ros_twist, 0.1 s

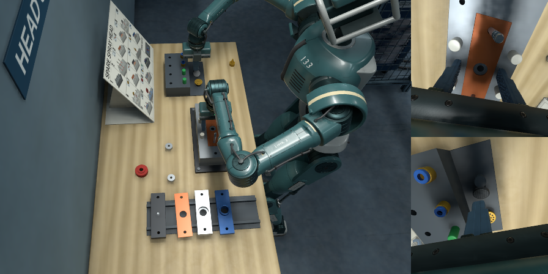R 460 -237 61, 0 0 -100, -99 -11 0, 0. L 385 84 80, 0 0 -100, 99 11 0, 62. Base. Camera 452 875 1179, -3 -56 -83, -100 -2 5

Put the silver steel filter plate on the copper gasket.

right_twist: {linear: {x: 0.000, y: 0.000, z: 0.000}, angular: {x: 0.00, y: 0.00, z: 0.00}}
right_gripper: {position: 0.000}
left_twist: {linear: {x: 0.000, y: 0.000, z: 0.000}, angular: {x: 0.00, y: 0.00, z: 0.00}}
left_gripper: {position: 0.062}
cmd_vel: {linear: {x: 0.000, y: 0.000}, angular: {z: 0.00}}
